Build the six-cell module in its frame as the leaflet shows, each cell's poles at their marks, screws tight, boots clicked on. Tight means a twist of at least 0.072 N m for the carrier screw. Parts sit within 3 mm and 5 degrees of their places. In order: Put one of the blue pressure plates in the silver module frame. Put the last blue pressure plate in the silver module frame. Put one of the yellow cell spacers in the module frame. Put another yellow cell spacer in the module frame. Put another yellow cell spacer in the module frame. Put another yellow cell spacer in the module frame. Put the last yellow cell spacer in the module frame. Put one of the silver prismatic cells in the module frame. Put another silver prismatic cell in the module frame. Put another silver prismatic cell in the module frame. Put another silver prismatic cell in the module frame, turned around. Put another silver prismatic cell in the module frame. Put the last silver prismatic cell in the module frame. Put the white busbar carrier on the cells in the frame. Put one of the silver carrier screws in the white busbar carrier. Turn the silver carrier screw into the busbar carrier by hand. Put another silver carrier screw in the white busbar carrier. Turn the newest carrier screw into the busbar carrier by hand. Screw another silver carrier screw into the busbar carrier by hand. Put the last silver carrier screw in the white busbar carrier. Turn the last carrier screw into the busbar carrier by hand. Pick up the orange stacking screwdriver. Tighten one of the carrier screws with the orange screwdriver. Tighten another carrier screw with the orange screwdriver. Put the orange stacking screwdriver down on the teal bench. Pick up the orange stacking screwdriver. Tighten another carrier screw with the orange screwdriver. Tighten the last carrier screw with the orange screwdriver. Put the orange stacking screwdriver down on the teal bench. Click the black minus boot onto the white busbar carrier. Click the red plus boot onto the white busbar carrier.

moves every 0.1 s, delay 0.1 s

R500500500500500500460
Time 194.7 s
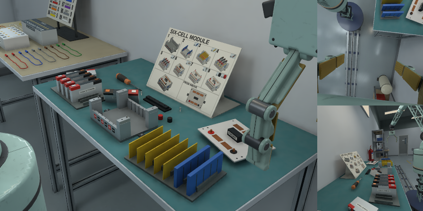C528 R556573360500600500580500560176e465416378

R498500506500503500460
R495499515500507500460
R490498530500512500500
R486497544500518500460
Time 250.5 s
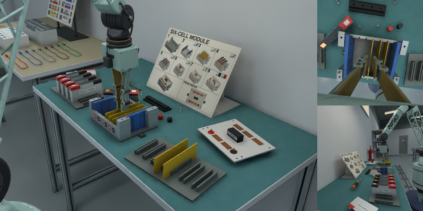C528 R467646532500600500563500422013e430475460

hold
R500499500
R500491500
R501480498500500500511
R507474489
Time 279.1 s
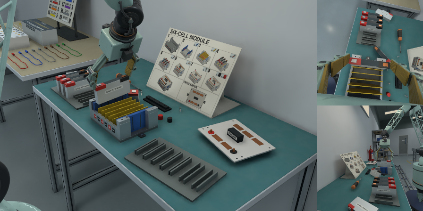C528 R455624545473586543578494562147e430468441

R500504499
R500503500
R500503500
R500503500
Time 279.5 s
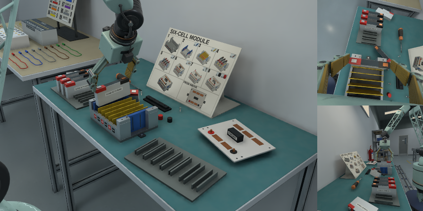C528 R455627545473586543578494562147e431468442

R500503499
R501504499
R501504499
R500504500
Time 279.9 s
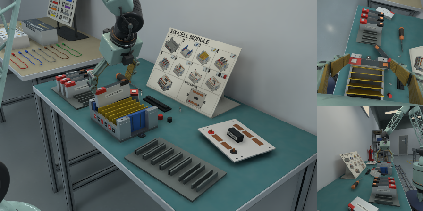C528 R455629545473586543578494562147e432469444

R500504500
R500504500
R500504499
R500504499
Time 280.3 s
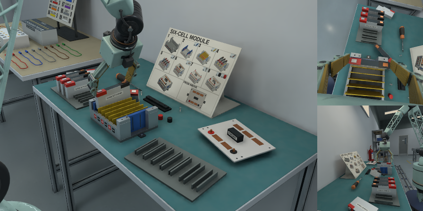C528 R455631545473586543578494562147e433470445

R500503499
R500502500
R499502499
R499503498
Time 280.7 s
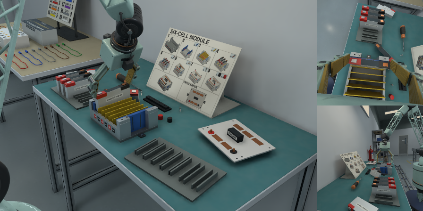C528 R455633545473586543578494562147e434470446

R499503498
R500504500
R501504501498500501500
R502504501497500503500
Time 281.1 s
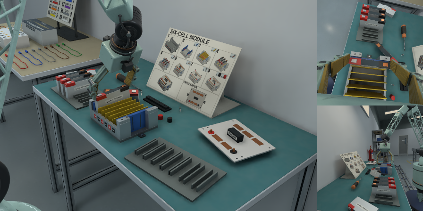C528 R455635544473586543578494562147e435471448

R503503501497500503500
R502504501499500503500
R501503501
R501504501
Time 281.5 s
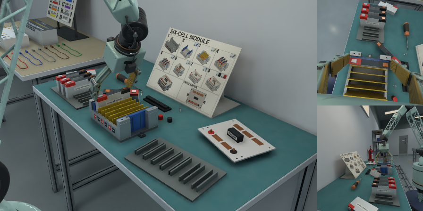C528 R456637545468586539578500563147e438474451

R500503499
R500503499
R500503499
R500504500
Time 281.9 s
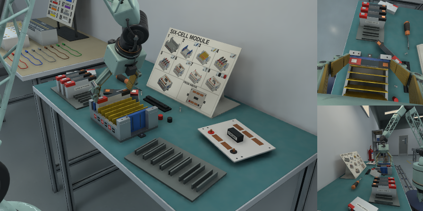C528 R456639545469586540578500562147e439474452

R500504500
R500503500
R501503499
R501503500
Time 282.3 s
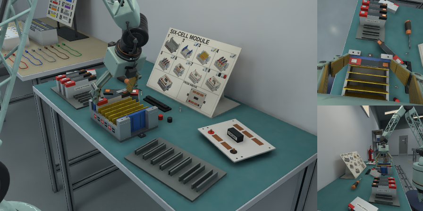C528 R456641545468586539578500563147e440475453

R500504500
R500504499
R500504499
R500503499
